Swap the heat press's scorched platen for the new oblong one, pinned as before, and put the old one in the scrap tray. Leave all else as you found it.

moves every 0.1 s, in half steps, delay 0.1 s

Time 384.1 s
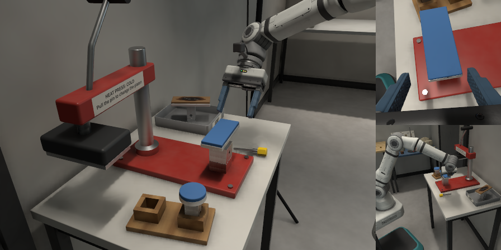C527 R533587441463575445419502558077e612508409

R543496502502538492500
R542500499503538490500
R541504501503540490500
R539506500505540491500
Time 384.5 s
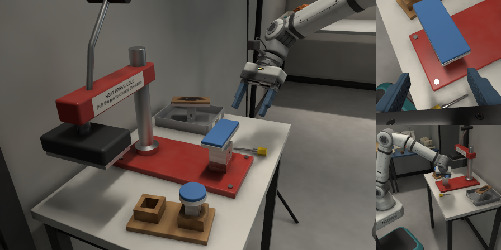C527 R540587441455578456435505576077e619503403

R537512501502540492500
R534516501502538492500
R531520502503538490500
R530524501503538490500
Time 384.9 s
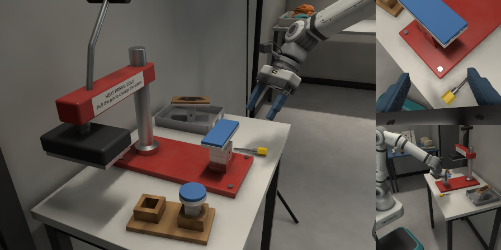C527 R547590441449581471459506591077e627499394

R528528500503540490474
R524532502502540492500
R521534503504538493500
R521538503505538491500
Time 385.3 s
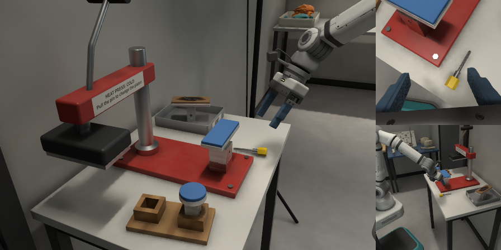C527 R553596442448584487486506599077e632498388

R521540503503540490500
R520542502502540492500
R519544504502538492500
R519544504503538490500
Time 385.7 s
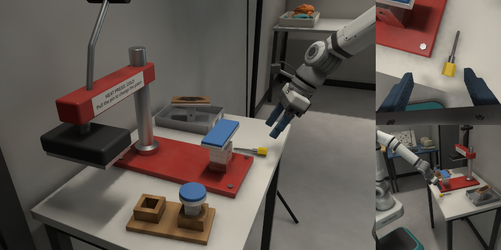C527 R557604442451587503513504599064e634497385

R519540504503538490500
R518538501502536492500
R515532502503530495500
R509522501502520497500
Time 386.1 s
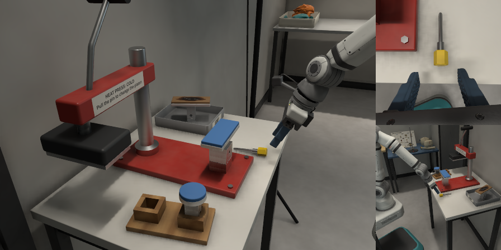C527 R561613443460590517541501591051e632497384

R504512500501510498500
hold
hold
hold
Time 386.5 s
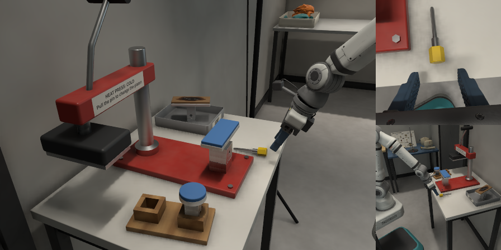C527 R561615443461590519545500589051e632497385

R494508503500500500490
R484518507
R469534514500498500500
R461542519
R464540518500498500500
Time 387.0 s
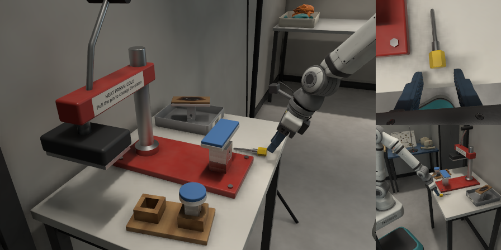C527 R558618444461590519544500590041e628498389

R474528513
R488512505
hold
R500498500
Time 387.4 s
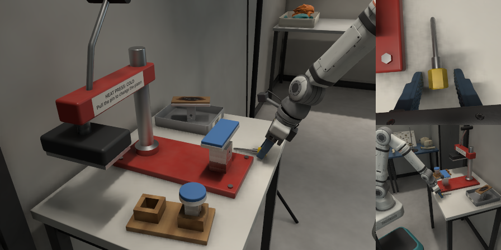C527 R552624447461590519544500590041e620501395

R500500500500500500460
R500500500500500500460
R500500500500500500460
R500498500500500500462
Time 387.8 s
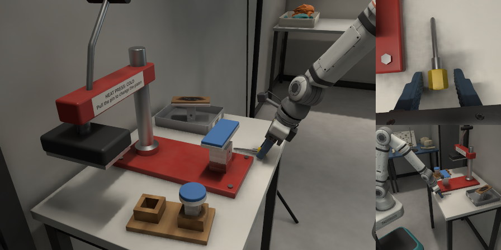C527 R552624447461590519543500590038e620501395

hold
hold
R500498500
R500486500
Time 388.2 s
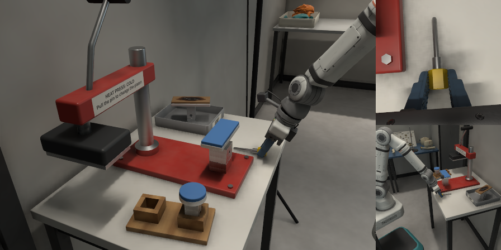C527 R552624447461590519543500590024e620501395

R500472500
R500464500
R500468500
R500478500
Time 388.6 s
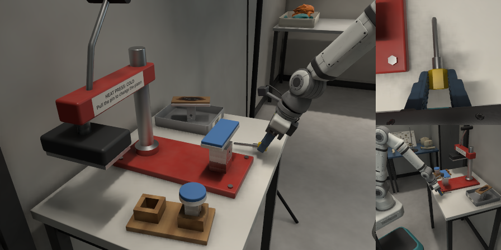C527 R552619447461590519544500590024e623500392

hold
hold
hold
R500496488502500501500
R500492472501500503500
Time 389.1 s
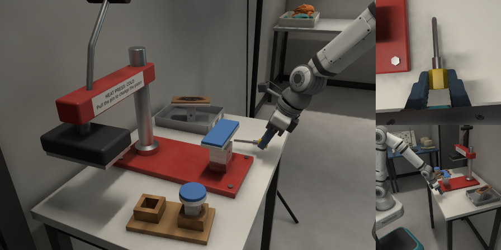C527 R552617447461590519543500590024e625499391

R499482446501500505500
R496476424502500508500
R494470404506502510500
R491470397506502510500
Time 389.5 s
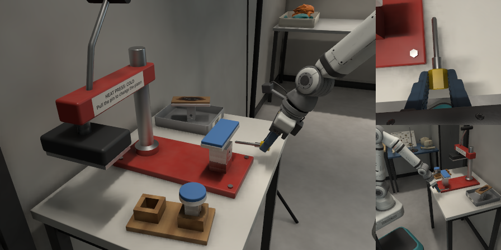C527 R552614438458589520544500590024e629498385

R482476404503500511500
R472482417501500510500
R470490436500500507500
R475494455501500505500
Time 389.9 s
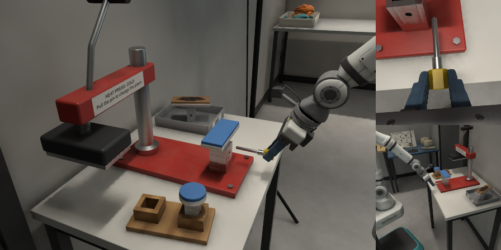C527 R549609419452585523545500589024e638496376

R485500475
R493502489
R498500496
hold
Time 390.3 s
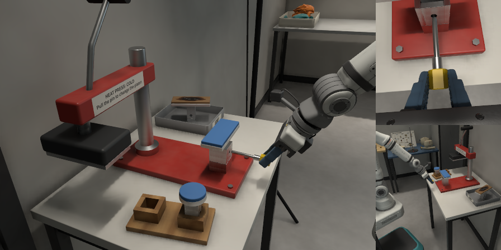C527 R545609413450583524545501589024e638496376

hold
R499500502499500497500
R495500504500500496500
R491500507500500496500
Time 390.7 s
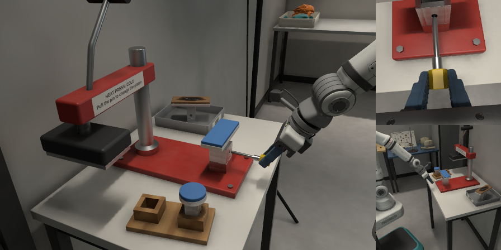C527 R545609413451584524545501589024e638496376

R489498507
R489498507
R490500506
R494500503
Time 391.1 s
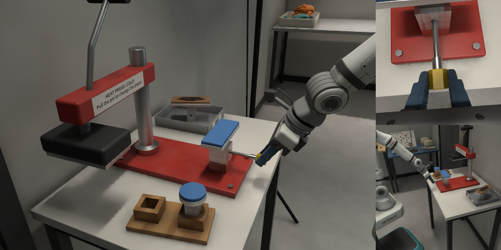C527 R543609414453585524545500589024e636496376

hold
R500498500
hold
hold
R493500505
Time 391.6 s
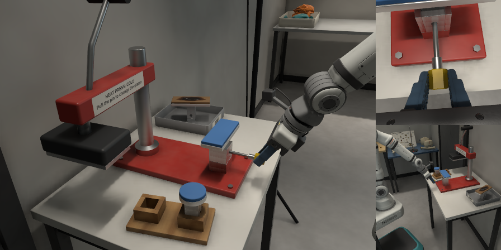C527 R542609414452585524545500589024e635497377

R483500509
R468500516
R460498521
R455500522
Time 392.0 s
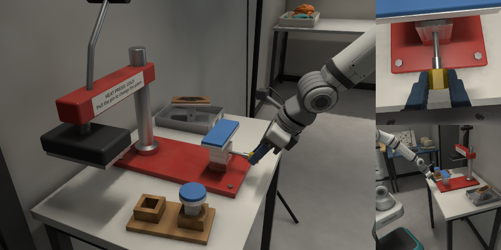C527 R538609416452585524545500589024e632497378

R457498521
R469498517
R482500510
R493500505
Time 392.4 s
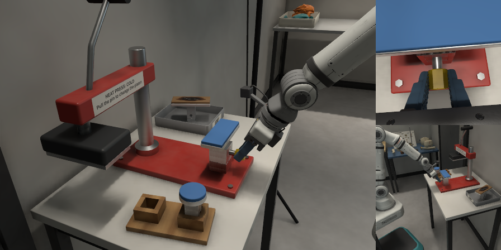C527 R531609420453585524545500590024e625498381

hold
hold
R493500505502502501525
hold
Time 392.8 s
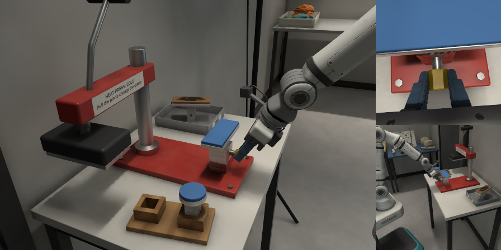C527 R531609420453585524545500589024e624498381

hold
hold
hold
hold
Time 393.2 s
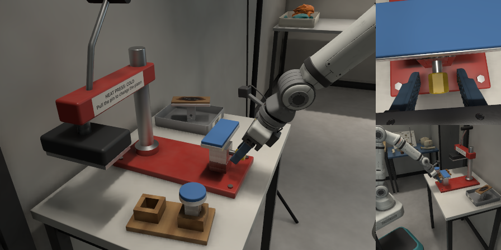C527 R530609420453585525545499589049e623498381

R506496497
R514490492
R531478483500500500530
R550462474
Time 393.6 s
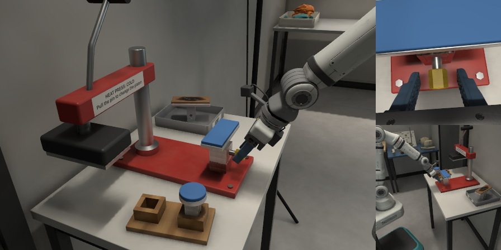C527 R532608419453585525545499589049e625498381

R565448468
R566440467
R553448473
R536462482
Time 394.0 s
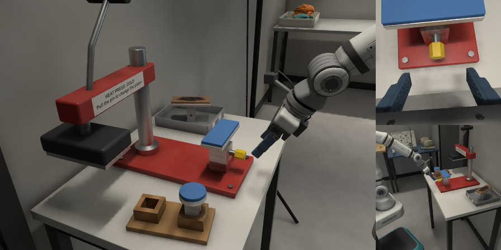C527 R545596413452584525545500589079e647496373

R519480491
R507492495
hold
hold
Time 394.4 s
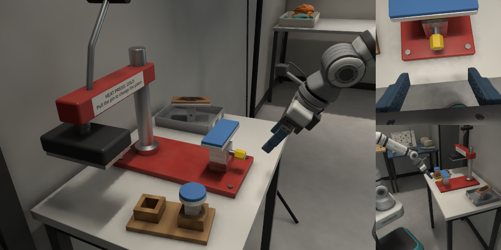C527 R548593411453585524545499589079e651497371

hold
hold
hold
hold
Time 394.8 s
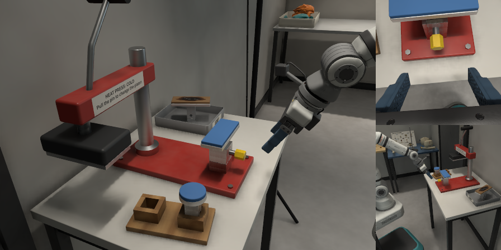C527 R548593411453585524545500589079e651497371

hold
hold
hold
hold
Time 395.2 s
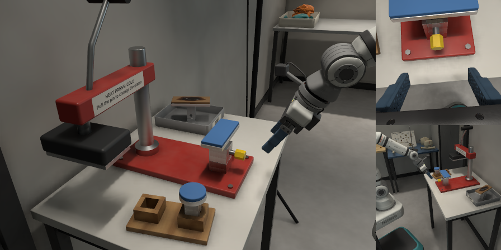C527 R548593411453585524545500589079e651497371

done
